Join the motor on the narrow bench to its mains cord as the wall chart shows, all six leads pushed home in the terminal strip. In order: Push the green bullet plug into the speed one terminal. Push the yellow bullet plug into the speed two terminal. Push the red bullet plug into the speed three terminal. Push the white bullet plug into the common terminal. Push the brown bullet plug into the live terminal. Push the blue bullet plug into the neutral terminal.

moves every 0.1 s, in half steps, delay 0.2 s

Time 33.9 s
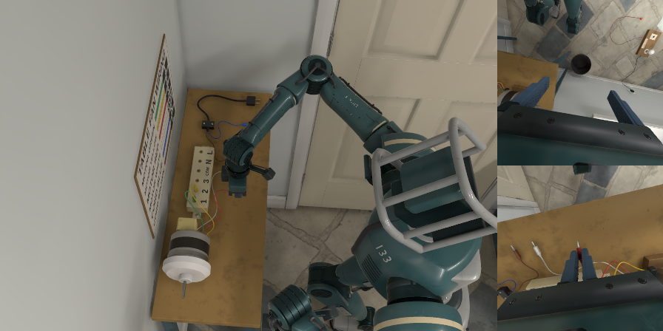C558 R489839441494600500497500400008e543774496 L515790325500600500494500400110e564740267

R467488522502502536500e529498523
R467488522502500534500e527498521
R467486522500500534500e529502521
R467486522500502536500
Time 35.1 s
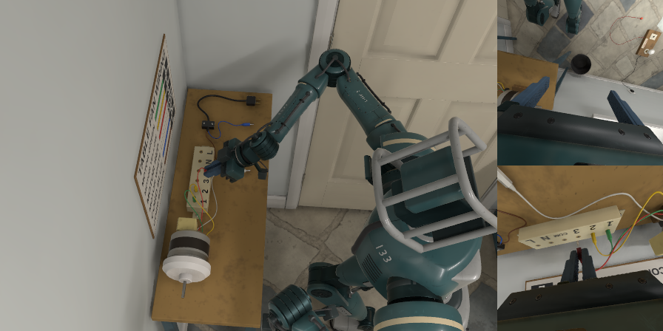C558 R465832453421562505494501400008e556781506 L515790325500600500494500400110e564740267

R480516503501500522500
R488524503501500512500e494514498
R494518500
R498508498500500502500
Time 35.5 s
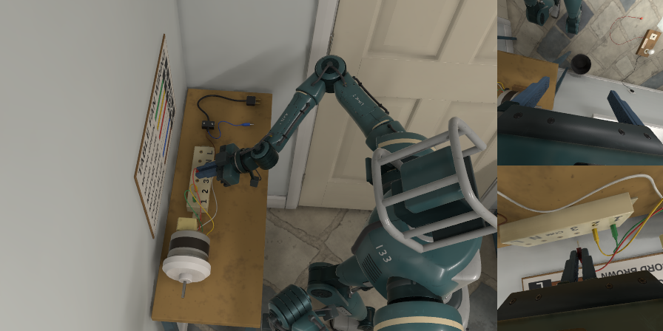C558 R461835454414551505494500400008e555786506 L515790325500600500494500400110e564740267

R500502500
hold
hold
hold
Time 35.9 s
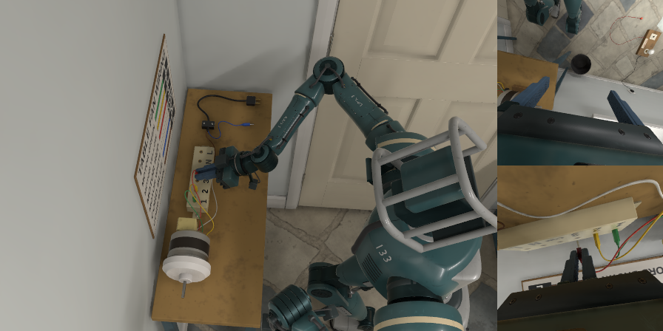C558 R461837454413550505494500400008e554786506 L515790325500600500494500400110e564740267

hold
R500502498
R498504498
R498506498
R500506500
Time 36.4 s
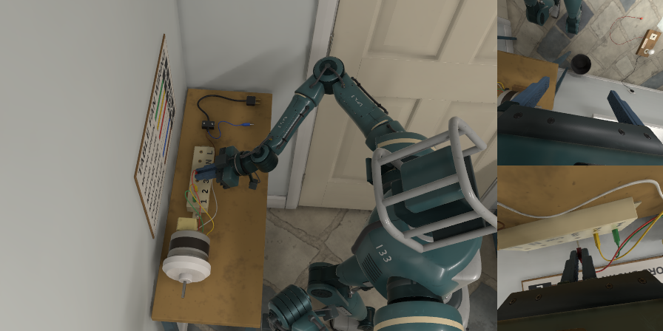C558 R461837453413550505494500400008e554787506 L515790325500600500494500400110e564740267

R500508500
R498512500
R500518498
R502524498
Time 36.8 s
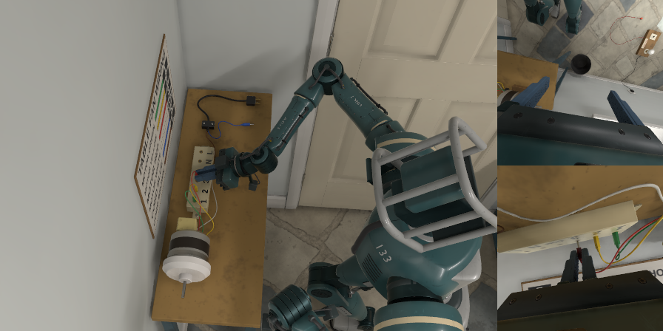C558 R460838453413550505494500400008e553788505 L515790325500600500494500400110e564740267

R500526498
R500528498
R500526498
R500518498
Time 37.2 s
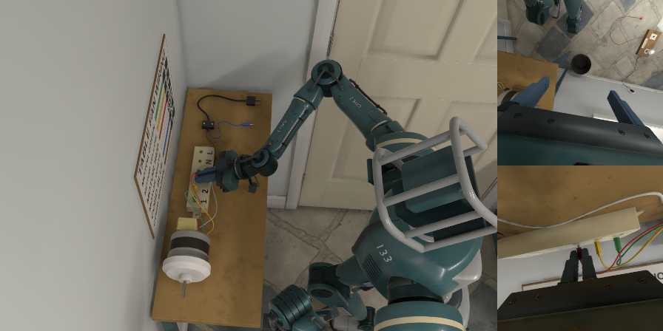C558 R460841453413548506494501400008e553790505 L515790325500600500494500400110e564740267

R500512498
R500504498
R500502498
R500498498
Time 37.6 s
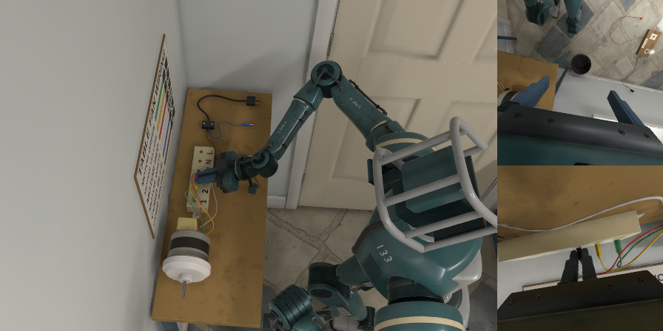C558 R460841453413549506494501400008e553789505 L515790325500600500494500400110e564740267

hold
hold
hold
R500500498500500500515
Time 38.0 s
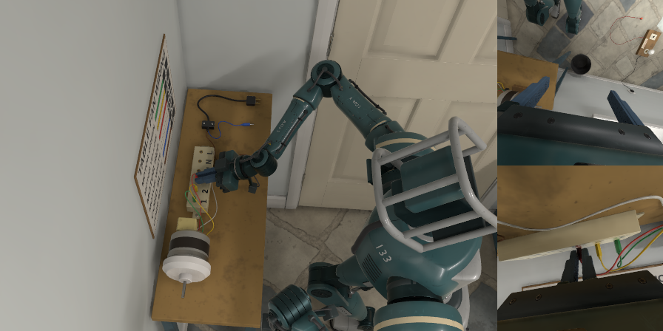C558 R460841453414550506494501400008e553789505 L515790325500600500494500400110e564740267

hold
hold
hold
hold
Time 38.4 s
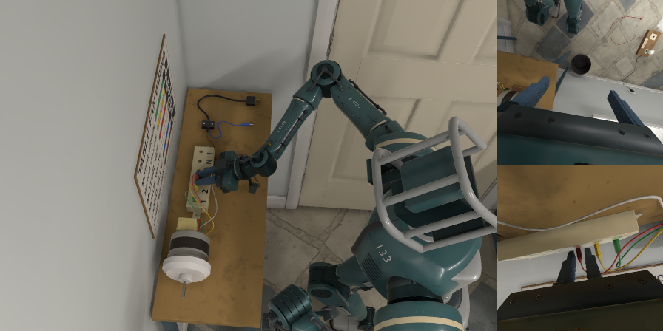C558 R460841453414550505494501400023e553789505 L515790325500600500494500400110e564740267

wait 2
R514492501498498492505
R530484499499498482500e514470509 Le502500500
R538478502501498472500
R538480504502498466500
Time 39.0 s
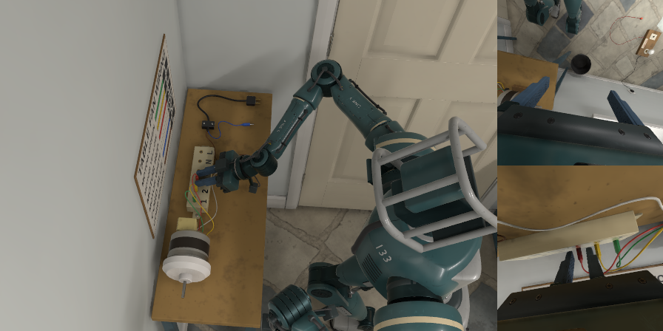C558 R463840453416554504495500400029e555786506 L515790325500600500494500400110e564740267

R532488508502498464500
R524496507502496462500
R520498509502496462500
R519498511500496462500
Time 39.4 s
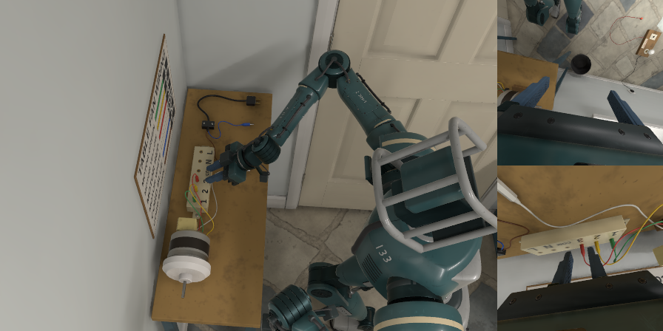C558 R470837454432573504497503400028e556779506 L515790325500600500494500400110e564740267

R519498511500498462500
R519498511502498462500e481480485
R519498511502496462500e479480483
R519498511500496462500e479484483
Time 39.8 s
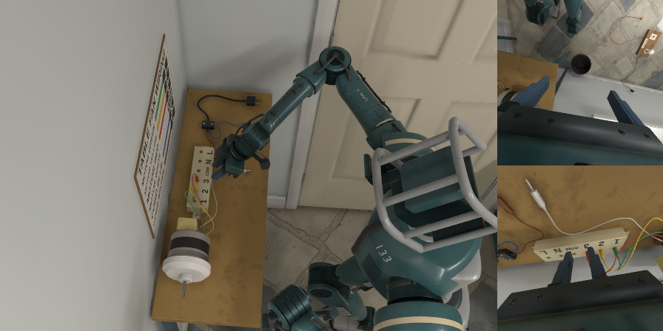C558 R475836456455589503501503400028e554775504 L515790325500600500494500400110e564740267

R519496511500498462500
R520496509502498464500
R520498509502498464500
R519500511502496462500
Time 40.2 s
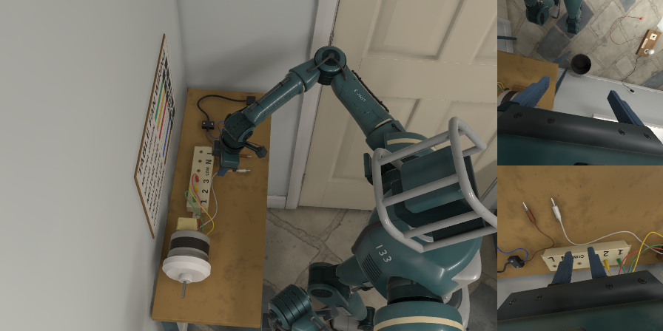C558 R479835459482598502504503400028e549772500 L515790325500600500494500400110e564740267

R517502513502496464500
R517504513502498464500
R521508513502498462500
R521512513502496462500
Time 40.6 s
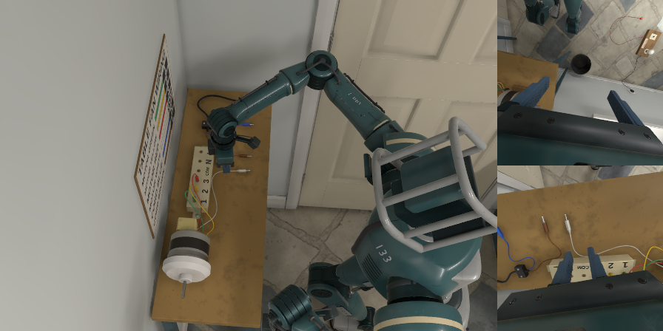C558 R483836461510599503508502400028e542772495 L515790325500600500494500400110e564740267

R521514513502496464500e469510470
R521514511502498466500e471510471
R518512509501498472500e477510475
R514510509501498478500
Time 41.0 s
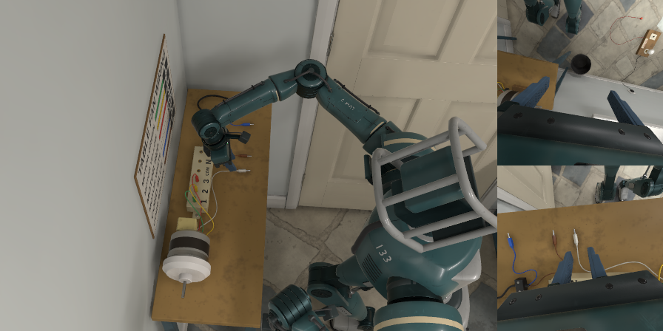C558 R488838464537593505510501401028e535775489 L515790325500600500494500400110e564740267

R508506504
R504504502500500496500
hold
hold
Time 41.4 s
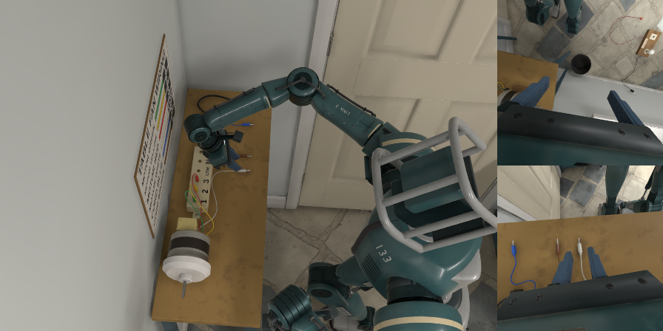C558 R491840465549587505512500401028e533776486 L515790325500600500494500400110e564740267

hold
R506514502500504500493
R514528505500508500500
R516536507500510500500
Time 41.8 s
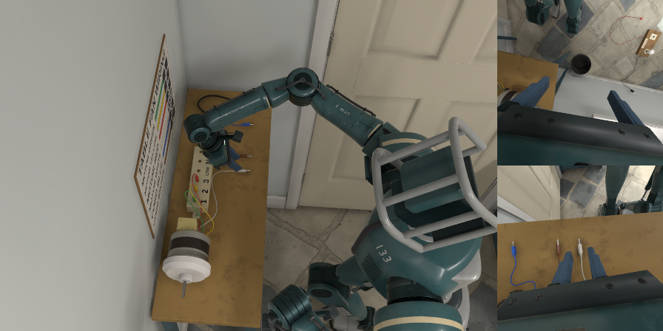C558 R492842466550586504509500400024e533777487 L515790325500600500494500400110e564740267

R512538505500510500500
R506536502
R502528500
R500516498
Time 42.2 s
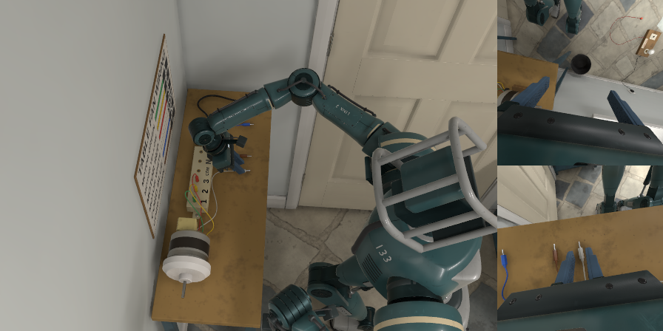C558 R494850467550586502504500400021e535781489 L515790325500600500494500400110e564740267

hold
hold
R500500500500500500479
hold
hold
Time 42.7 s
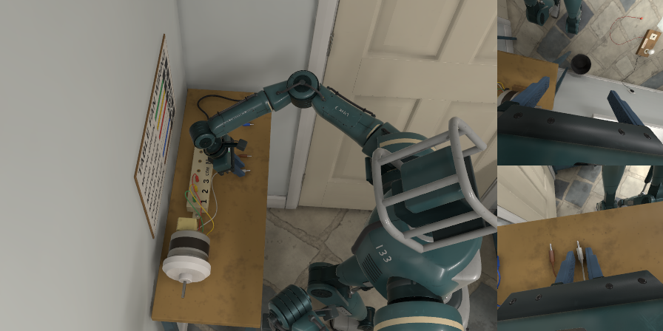C558 R494851466550586502504500400021e534782489 L515790325500600500494500400110e564740267

hold
hold
hold
R498490500500500510500
R498480500499502518500
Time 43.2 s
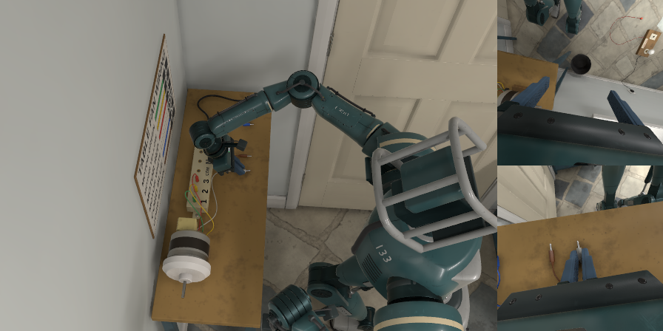C558 R494851466550586502504500400008e534782489 L515790325500600500494500400110e564740267

R498472500501502526500
R494470498500502532500
R492468498500502534500e542472534
R490470496500502534500
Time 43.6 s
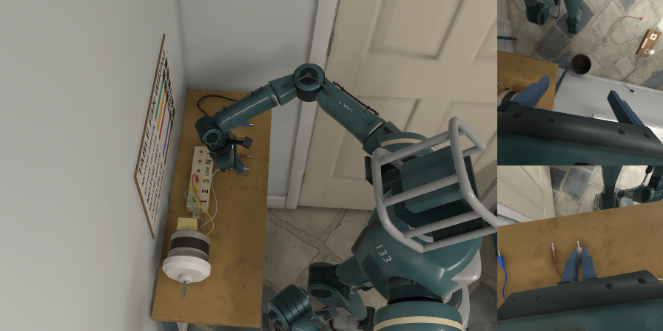C558 R493847466536593502503501400008e542777496 L515790325500600500494500400110e564740267

R482476493500502534500
R476482495500502534500
R474484495500502534500
R472486495500502536500
